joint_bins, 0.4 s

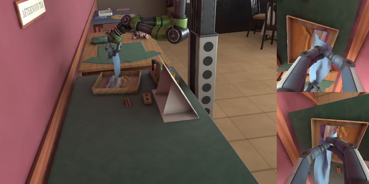R joints -4 -18 117 -8 -45 -172, 465 -215 229, 24 -4 -97, -97 3 -24, 0, tips 0 9 139, 12 15 144, -12 14 144. L joints -41 -3 107 -35 -62 -135, 474 -23 250, 23 -2 -97, 97 -2 23, 0, tips 0 8 142, 12 4 145, -12 -2 143. Torso joints 840. Base. Camera 451 1632 743, -7 -90 -42, -99 11 -7

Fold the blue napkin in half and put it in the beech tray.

128 128 128 128 128 128 0 128 128 128 128 128 128 128 128 128 128 128 128 128 128 128 0 128 128 128 128 128 128 128 128 128 128 128 128 128
